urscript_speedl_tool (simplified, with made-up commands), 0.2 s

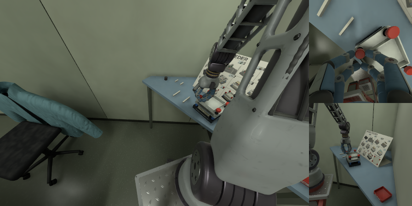R 275 416 437, 0 100 0, 100 0 -5, 23, tips 18 -20 146, 18 19 146, -18 7 146, -18 -7 145. Base. Camera 527, 0 73 69, 100 0 0

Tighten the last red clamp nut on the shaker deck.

speedl(in_tool([-0.001, -0.002, -0.003, 0.00, 0.00, 0.00]), a=5)
rq_move(183)
set_thumb([0.000, -0.041, 0.003])
set_index([0.000, 0.040, 0.002])
set_middle([0.000, 0.057, 0.003])
set_ring([0.000, -0.057, 0.003])
set_base([0.000, 0.000, 0.00])
